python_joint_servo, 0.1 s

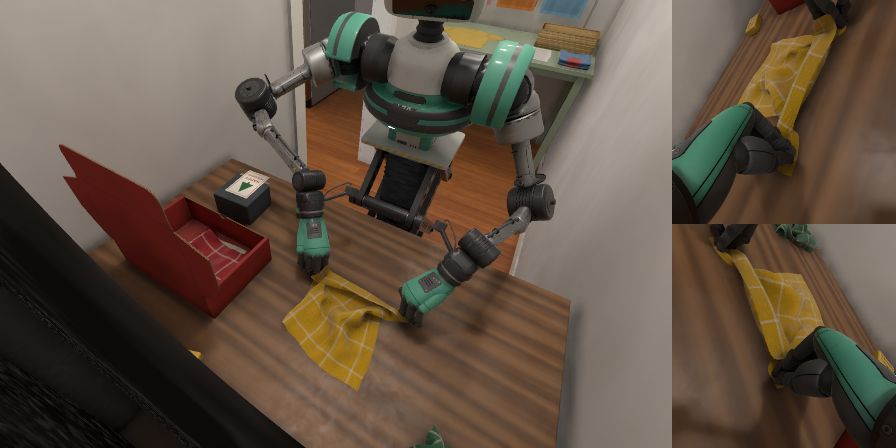R joints 69 40 -87 105 45 -49 36, 489 -27 15, 1 1 -100, 77 63 1, 0, tips 14 46 125, 22 50 126, 4 48 125, -12 47 122, -27 49 109. L joints 14 33 -10 108 49 -71 -23, 487 217 15, 2 1 -100, -76 64 -1, 0, tips 13 -42 125, 21 -48 125, 3 -47 126, -12 -47 122, -28 -49 109. Torso joints 259. Base. Camera 940 257 694, -63 -34 -70, -51 86 4
right.servo_j([1.212, 0.704, -1.521, 1.825, 0.788, -0.848, 0.625])
right.gripper.move(0.000)
right.move_thumb(0.014, 0.046, 0.125)
right.move_index(0.022, 0.050, 0.126)
right.move_middle(0.004, 0.048, 0.125)
right.move_ring(-0.012, 0.047, 0.122)
right.move_little(-0.027, 0.049, 0.109)
left.servo_j([0.242, 0.584, -0.168, 1.877, 0.852, -1.244, -0.394])
left.gripper.move(0.000)
left.move_thumb(0.013, -0.042, 0.125)
left.move_index(0.021, -0.048, 0.125)
left.move_middle(0.003, -0.047, 0.126)
left.move_ring(-0.012, -0.047, 0.122)
left.move_little(-0.028, -0.049, 0.109)
torso.move(0.259)
base.move(0.000, 0.000, 0.000)

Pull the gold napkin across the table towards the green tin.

right.servo_j([1.194, 0.756, -1.530, 1.896, 0.765, -0.847, 0.633])
right.move_thumb(0.016, 0.058, 0.120)
right.move_index(0.021, 0.042, 0.123)
right.move_middle(0.004, 0.045, 0.124)
left.servo_j([0.179, 0.583, -0.145, 1.934, 0.844, -1.250, -0.389])
left.move_thumb(0.016, -0.055, 0.121)
left.move_index(0.020, -0.041, 0.122)
left.move_middle(0.004, -0.043, 0.124)
